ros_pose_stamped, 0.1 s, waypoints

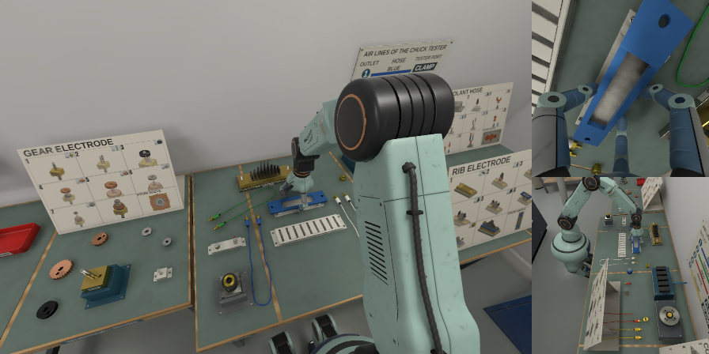R 470 -83 22, 1 -1 -100, 100 -6 1, 60, tips 0 -43 147, 30 20 146, -29 20 146. Base. Camera 52 185 650, 66 -22 -72, -32 -95 0
pose: {position: {x: 0.4703, y: -0.0829, z: 0.0219}, orientation: {x: 0.729, y: 0.685, z: -0.001, w: 0.004}}
gripper: {position: 0.0597}
thumb: {thumb_x: 0.0000, thumb_y: -0.0429, thumb_z: 0.1465}
index: {index_x: 0.0296, index_y: 0.0196, index_z: 0.1455}
middle: {middle_x: -0.0291, middle_y: 0.0197, middle_z: 0.1458}
base: {forward: 0.0000, left: 0.0000, turn_left: 0.000}

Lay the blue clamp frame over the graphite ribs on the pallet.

pose: {position: {x: 0.4703, y: -0.0829, z: 0.0319}, orientation: {x: 0.729, y: 0.684, z: 0.000, w: 0.006}}
gripper: {position: 0.0454}
thumb: {thumb_x: 0.0000, thumb_y: -0.0258, thumb_z: 0.1431}
index: {index_x: 0.0226, index_y: 0.0067, index_z: 0.1425}
middle: {middle_x: -0.0222, middle_y: 0.0068, middle_z: 0.1428}
base: {forward: 0.0000, left: -0.0002, turn_left: 0.000}
